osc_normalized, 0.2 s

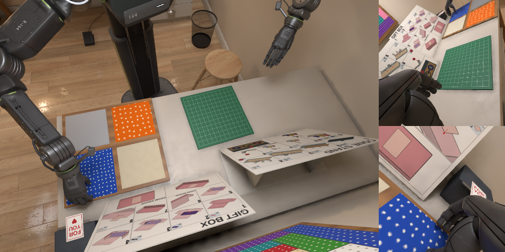R 528 -511 882, 0 0 -100, 94 -34 0, 37, tips 12 15 105, 18 64 105, 3 65 105, -10 65 102, -23 67 92. L 500 332 1045, 0 0 -100, -42 91 0, 81, tips 13 10 103, 18 -89 104, 3 -90 105, -11 -90 102, -24 -88 86. Base. Camera 766 -301 1633, -29 28 -91, 57 82 6

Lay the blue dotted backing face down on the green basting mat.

[-0.001, 0.001, -0.019, 0.000, 0.000, 0.000, 0.06, 0.000, 0.000, 0.000, 0.000, 0.000, 0.000, 0.000, 0.000, 0.000, 0.000, 0.000, 0.000, 0.000, 0.000, 0.000, 0.000, 0.000, 0.000, 0.000, 0.000, 0.000, -1.00, 0.000, 0.000, 0.000, 0.000, 0.000, 0.000, 0.000, 0.000, 0.000, 0.000, 0.000, 0.000, 0.000, 0.000, 0.000, 0.000, 0.000, 0.000]
